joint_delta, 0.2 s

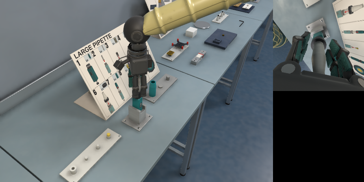R joints 136 25 33 90 -45 -65 -15, 817 -206 972, 0 0 -100, 74 -67 0, 52. Torso joints 513. Camera 418 377 1554, 43 -63 -65, -82 -57 0

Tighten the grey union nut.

R477528546500455475267500
